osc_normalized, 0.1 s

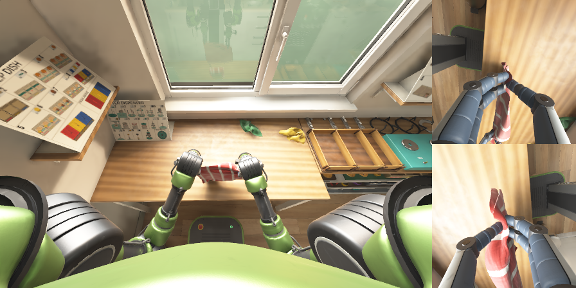R 384 -137 978, 2 0 -100, -99 11 -2, 0, tips 0 -9 146, 12 8 148, -12 7 148. L 376 98 1016, -1 0 -100, 100 10 -1, 0, tips 0 11 145, 12 -1 145, -12 0 146. Base. Head 0 58. Camera 101 0 1708, 53 0 -85, 0 -100 0

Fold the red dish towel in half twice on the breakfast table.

[-0.059, -0.003, -0.013, 0.000, 0.000, 0.000, 1.00, 0.000, 0.000, 0.000, 0.000, 0.000, 0.000, 0.000, 0.000, 0.000, -0.077, 0.001, -0.011, 0.000, 0.000, 0.000, 1.00, 0.000, 0.000, 0.000, 0.000, 0.000, 0.000, 0.000, 0.000, 0.000, 0.000, 0.000, 0.000, 0.000, 0.000]
